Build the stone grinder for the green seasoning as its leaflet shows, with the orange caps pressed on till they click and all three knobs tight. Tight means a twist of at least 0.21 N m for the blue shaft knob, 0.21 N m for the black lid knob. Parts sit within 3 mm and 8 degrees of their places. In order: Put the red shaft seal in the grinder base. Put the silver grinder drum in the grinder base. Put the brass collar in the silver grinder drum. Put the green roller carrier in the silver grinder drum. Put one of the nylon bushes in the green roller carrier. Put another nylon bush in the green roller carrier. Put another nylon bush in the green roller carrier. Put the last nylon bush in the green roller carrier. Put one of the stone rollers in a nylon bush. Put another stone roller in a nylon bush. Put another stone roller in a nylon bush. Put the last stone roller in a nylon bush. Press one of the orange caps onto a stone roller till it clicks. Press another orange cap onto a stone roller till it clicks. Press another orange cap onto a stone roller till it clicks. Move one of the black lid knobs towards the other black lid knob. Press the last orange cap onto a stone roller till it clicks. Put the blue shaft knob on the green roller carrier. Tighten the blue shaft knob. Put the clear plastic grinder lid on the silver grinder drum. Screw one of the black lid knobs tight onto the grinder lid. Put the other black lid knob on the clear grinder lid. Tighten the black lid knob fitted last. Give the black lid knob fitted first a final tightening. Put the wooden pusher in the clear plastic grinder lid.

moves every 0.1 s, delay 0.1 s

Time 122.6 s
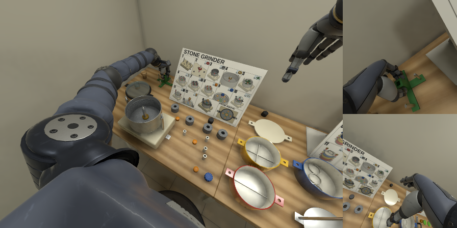C552 R580548327500600500564500577096t515488623i521606624m504606625r487607622l472604602e610529247 L489636438500600500448500415020t515473624i524438625m506437625r490460565l479461559e443574348 E540552

Lt502477493i498510497m500510496r500500497
Li499511497m500511496r500500497l501499497
Lt502478493i499511496r500500497
Lr500500497l500500498
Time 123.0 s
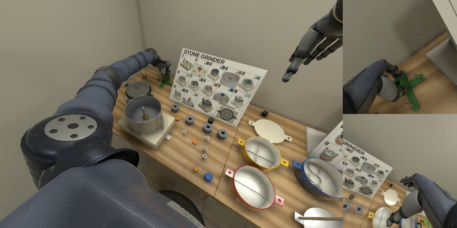C552 R580548327500600500564500577096t515488623i521606624m504606625r487607622l472604602e610529247 L489636438500600500448500415019t515471624i524438625m507437625r490460562l479460556e443574348 E540552

Lr500500497l500500498
hold
Lr500499497l500499498
L500498500
L500495499
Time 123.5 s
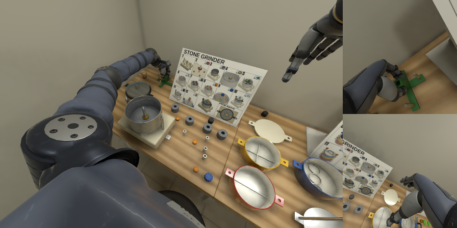C552 R580548327500600500564500577096t515488623i521606624m504606625r487607622l472604602e610529247 L489636438500600500448500415018t515471624i524438625m507438625r490460558l479460553e442574348 E540552

L500490499r499499499l500499499e495492500
L499485499
L498481498
L497478496r500498499
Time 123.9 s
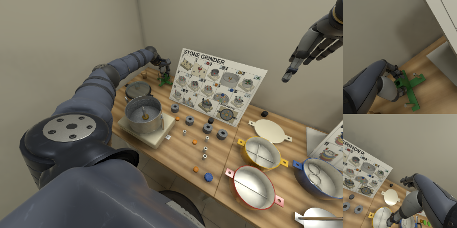C552 R580549327500600500564500577096t515488623i521606624m504606625r487607622l472604602e610529247 L489632438500600500448500415018t515471624i524438625m507438625r490458556l478459552e441572348 E540552

L496477494
L495476494
L495477494
L494477494
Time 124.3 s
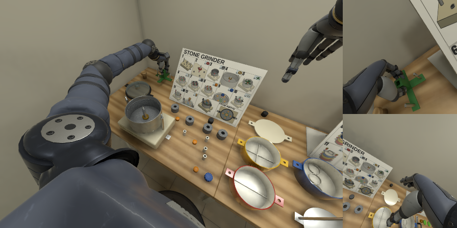C552 R580549327500600500564500577096t515488623i521606624m504606625r487607622l472604602e610529247 L487623436500600500448500415018t515471624i524438625m507438625r490457556l478458551e435568347 E540552

L494478494
L495480494
L497485495
L498490497
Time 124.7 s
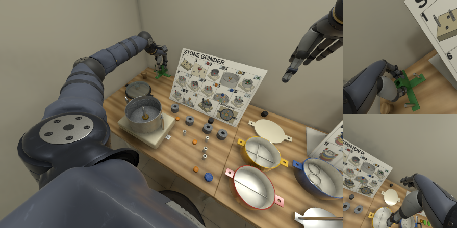C552 R580549327500600500564500577096t515488623i521606624m504606625r487607622l472604602e610529247 L485613433500600500448500415018t515471624i524438625m507438625r490457556l478458551e429564346 E540552

L499494498
hold
hold
hold
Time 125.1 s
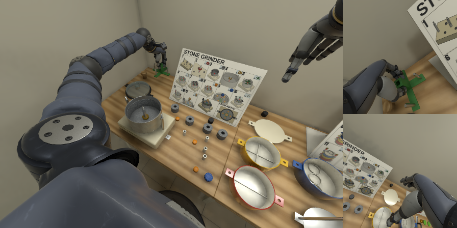C552 R580549327500600500564500577096t515488623i521606624m504606625r487607622l472604602e610529247 L484611433500600500448500415018t515471624i524438625m507438625r490457556l478458551e429564345 E540552

R500498499e500498500 L501497500e500496500
R500493499e500493500 L500492500e499491500
R500486499e500486500 L500485499e499486500
R500479499e499481501 L500479499e499482500
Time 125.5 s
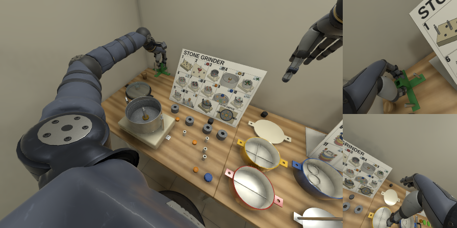C552 R580548327500600500564500577096t515488623i521606624m504606625r487607622l472604602e610530247 L484610433500600500448500415018t515471624i524438625m507438625r490457556l478458551e429564345 E540552

R500478499e499480501 L500478499e500481500
R500479500e500480501 L499478500e500481500
R500479500e500479500 L500478500e500479500
R500481500e500480500 L500481500e499480500
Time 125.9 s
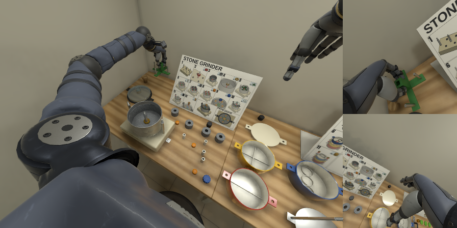C552 R580547327500600500564500577096t515488623i521606624m504606625r487607622l472604602e610530247 L484609433500600500448500415018t515471624i524438625m507438625r490457556l478458551e429564346 E540552

R500481499e500481500 L500481499e499482500
R500481499e500481500 L500480499e500482500
R500481499e500481500 L500480500e500481500
R500482500e500483500 L500482500e500482500
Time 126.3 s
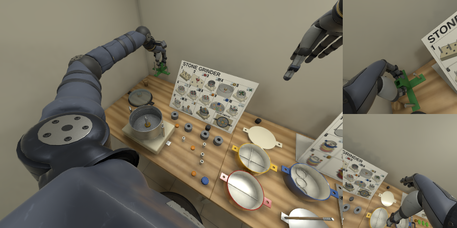C552 R580547327500600500564500577096t515488623i521606624m504606625r487607622l472604602e610529247 L484609433500600500448500415018t515471624i524438625m507438625r490457556l478458551e429564346 E540552

R500483500e500484500 L501483500e500483500
R500484500e501484500 L501484499e500484500
R500484499e501483500 L500483499e499482499
R500487499e502484500 L500486499e500482499
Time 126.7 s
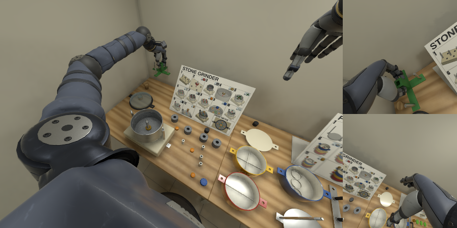C552 R580547327500600500564500577096t515488623i521606624m504606625r487607622l472604602e610530247 L484610433500600500448500415018t515471624i524438625m507438625r490457556l478458551e429564346 E540552

L500492500e501490500
hold
R501500500
hold
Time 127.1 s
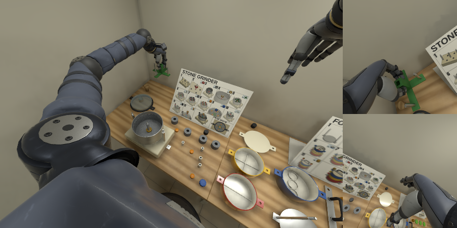C552 R580549327500600500564500577096t515488623i521606624m504606625r487607622l472604602e611530248 L484612433500600500448500415018t515471624i524438625m507438625r490457556l478458551e429564346 E540552

hold
hold
B493500500
B479500500
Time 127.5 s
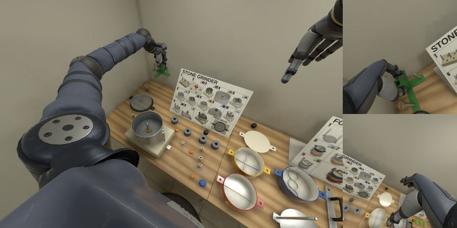C552 R580549327500600500564500577096t515488623i521606624m504606625r487607622l472604602e611530247 L484611433500600500448500415018t515471624i524438625m507438625r490457556l478458551e429564346 E540552

B464500500
Lt503478493m499511495l500500499 B455500500
B454500501
B460500501
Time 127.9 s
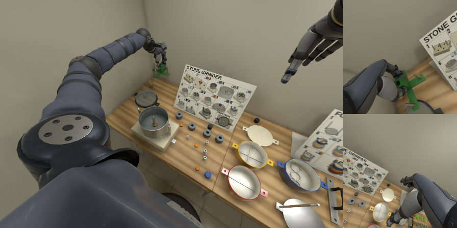C552 R580549327500600500564500577096t515488623i521606624m504606625r487607622l472604602e611529247 L484611433500600500448500415018t516471624i524438625m507438625r490457556l478458551e429564345 E540552

B474500500
hold
hold
hold
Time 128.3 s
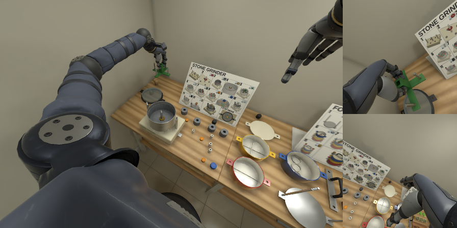C552 R580549327501600500564499577096t515488623i521606624m504606625r487607622l472604602e611530248 L484611433500600500448500415018t516471624i524438625m507438625r490457556l478458551e430564347 E540552

hold
hold
hold
hold
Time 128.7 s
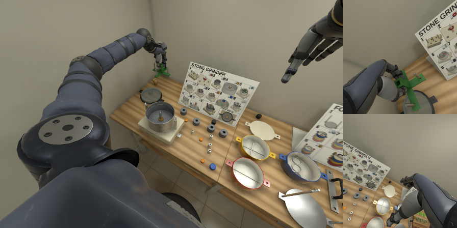C552 R580549327500600500564500577096t515488623i521606624m504606625r487607622l472604602e611530248 L484611433500600500448500415018t516471624i524438625m507438625r490457556l478458551e430564346 E540552

hold
hold
hold
L498498493
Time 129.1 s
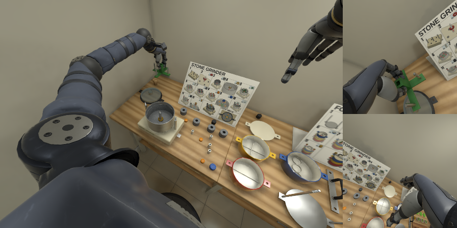C552 R580549327500600500564500577096t515488623i521606624m504606625r487607622l472604602e610530247 L484612433500600500448499415018t516471624i524438625m507438625r490457556l478458551e428564345 E540552

L499498488
L500500482
L501501477
L500501471
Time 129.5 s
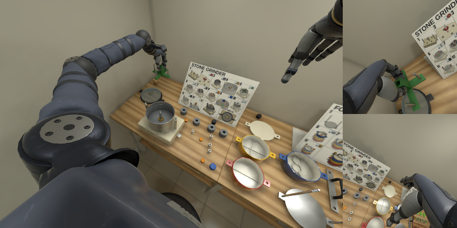C552 R580549327500600500564500577096t515488623i521606624m504606625r487607622l472604602e610530247 L484612426500600500448500415018t516471624i524438625m507438625r490457556l478458551e422563343 E540552

L500501466
L499501464
L499501464
L500501464499499500500
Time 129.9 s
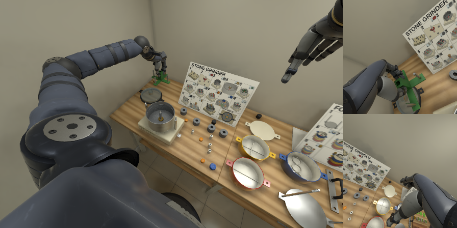C552 R580549327500600500564500577096t515488623i521606624m504606625r487607622l472604602e611530247 L484612413500600500448500415018t516471624i524438625m507438625r490457556l478458551e415561338 E540552

L501501465
L501501466
L500502465
L500502464
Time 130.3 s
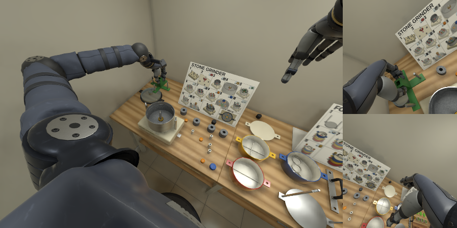C552 R580549327500600500564500577096t515488623i521606624m504606625r487607622l472604602e610530247 L484613397500600500449500414018t516471624i524438625m507438625r490457556l478458551e407557332 E540552

L501501464
L501501465500500500500
L500501465
L500501465
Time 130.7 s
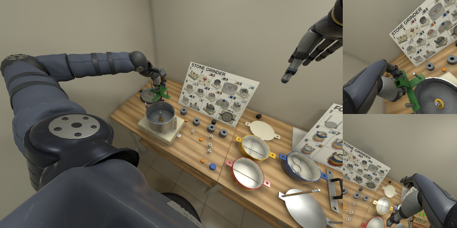C552 R580549327500600500564500577096t515488623i521606624m504606625r487607622l472604602e611530247 L485614382500600500449500414018t516471624i524438625m507438625r490457556l478458551e401553327 E540552

L501502465
L501507467499499500500
L501513472
L502518480
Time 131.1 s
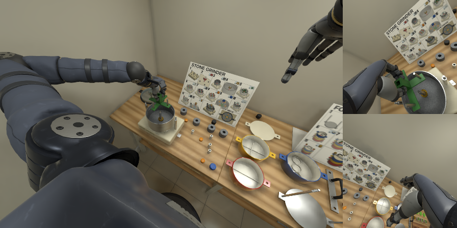C552 R580549327500600500564500577096t515488623i521606624m504606625r487607622l472604602e611530248 L485617366500600500450500413018t516471624i524438625m507438625r490457556l478458551e397550323 E540552

L501521489
L501518495
L500512499
L500506500
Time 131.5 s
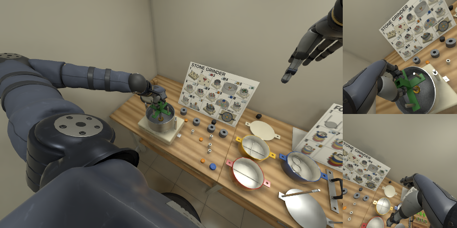C552 R580549327500600500564500577096t515488623i521606624m504606625r487607622l472604602e611530247 L485624363500600499450499413018t516471624i524438625m507438625r490457556l478458551e398551324 E540552

hold
hold
hold
L500500500501500500500
L500500501501501501500
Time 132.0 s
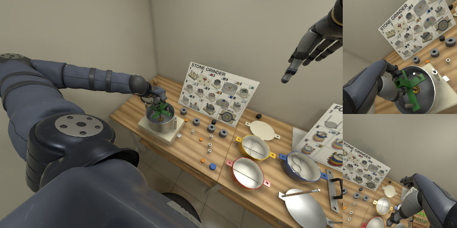C552 R580549327500600500564500577096t515488623i521606624m504606625r487607622l472604602e611530247 L485625363500600499450499414018t516471624i524438625m507438625r490457556l478458551e398552324 E540552

L500501501501501502500t501477492i498510497
L500502501502501502500
L500503500
L500505499
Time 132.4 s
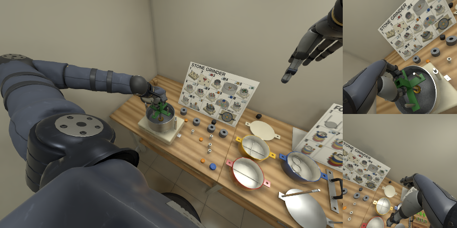C552 R580549327500600500564500577096t515488623i521606624m504606625r487607622l472604602e611530247 L485626364497600502449500414018t515471624i523438625m507438625r490457556l478458551e399552325 E540552

L500505499
L500505500
L500505500
L500505500
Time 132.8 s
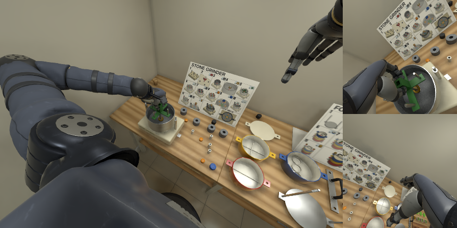C552 R580549327500600500564500577096t515488623i521606624m504606625r487607622l472604602e611530247 L485628364497600502449500414018t515471624i523438625m507438625r490457556l478458551e399553325 E540552

L500505500
L500505499
L500505499
L500505500
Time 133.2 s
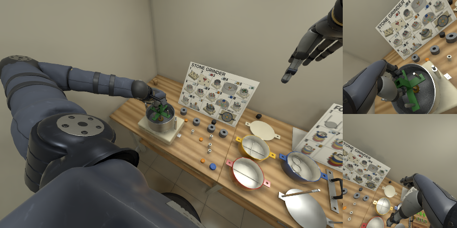C552 R580549327500600500564500577096t515488623i521606624m504606625r487607622l472604602e611530247 L485631364497600502449500414018t515471624i523438625m507438625r490457556l478458551e400554326 E540552

L500505500
L500505499
L500505499
L500505500
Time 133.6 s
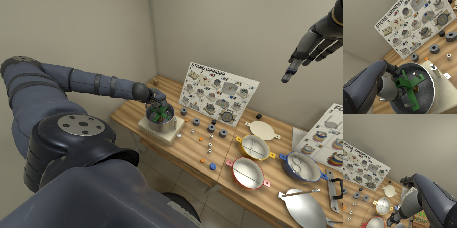C552 R580549327500600500564500577096t515488623i521606624m504606625r487607622l472604602e610530247 L485633364497600502448500414018t515471624i523438625m507438625r490457556l478458551e400554326 E540552

L500505500
L500505500
L500505500
L500505500
